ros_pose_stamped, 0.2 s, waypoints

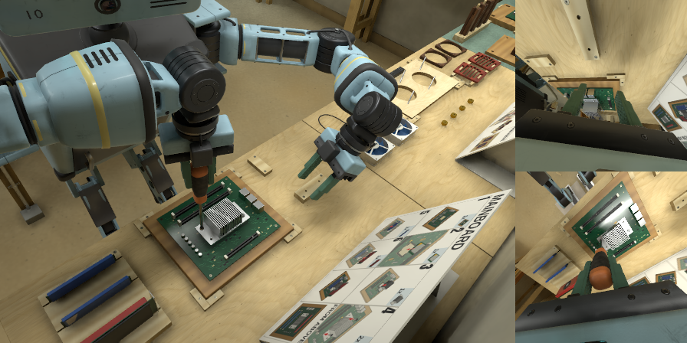R 417 -10 207, 1 -1 -100, 41 91 0, 29. L 501 226 94, -19 -50 -85, 94 -35 0, 53. Base. Camera 779 -249 721, -45 49 -75, 66 74 8
right_pose: {position: {x: 0.4166, y: -0.0100, z: 0.2073}, orientation: {x: 0.208, y: 0.978, z: -0.003, w: 0.008}}
right_gripper: {position: 0.0289}
left_pose: {position: {x: 0.5009, y: 0.2259, z: 0.0938}, orientation: {x: 0.791, y: 0.546, z: -0.228, w: 0.158}}
left_gripper: {position: 0.0525}
base: {forward: 0.0000, left: 0.0000, turn_left: 0.000}

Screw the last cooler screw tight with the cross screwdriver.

right_pose: {position: {x: 0.4167, y: -0.0103, z: 0.2048}, orientation: {x: 0.381, y: 0.925, z: -0.007, w: 0.008}}
right_gripper: {position: 0.0000}
left_pose: {position: {x: 0.5010, y: 0.2259, z: 0.0932}, orientation: {x: 0.791, y: 0.546, z: -0.228, w: 0.158}}
base: {forward: 0.0001, left: 0.0000, turn_left: 0.000}
